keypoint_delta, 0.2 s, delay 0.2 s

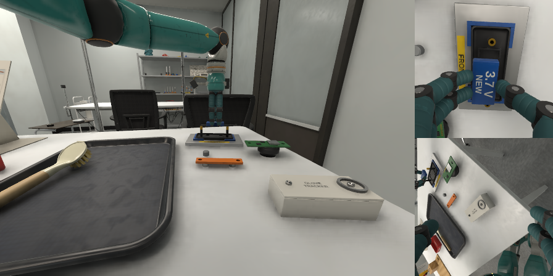R 369 -36 128, -47 77 44, 56 64 -52, 109, tips 0 -64 145, 12 63 146, -12 62 147. L 28 93 511, 0 100 0, 6 0 100, 26, tips 0 22 145, 12 -20 147, -12 -21 146. Base. Head 22 17. Camera 923, 0 29 96, 100 0 0

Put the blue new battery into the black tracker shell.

R500500500497497502502503497t500500500i500500500m500499500 L498524508499499487501500516t500491497i500507498m500505498 B500500500 E501500
